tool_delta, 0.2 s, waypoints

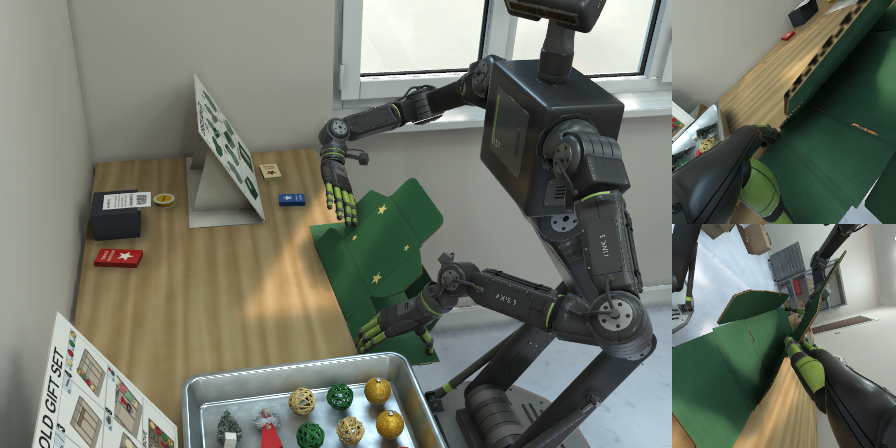R -1 920 1594, -39 83 -39, 48 -17 -86, 29, tips 54 104 74, 29 143 98, 4 153 102, -18 145 97, -40 123 85. L 142 982 1185, -1 100 4, 100 1 -8, 96, tips 12 21 117, 21 -115 119, 4 -115 120, -13 -116 116, -28 -113 96. Base. Camera 1791, 1 51 86, 100 -2 0

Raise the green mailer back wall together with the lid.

R494497497500510506499t499500500i501500500m500500500l500500500 L497506518498501497500t507489504i500500501m496509503r500500500l500500500 B500500500
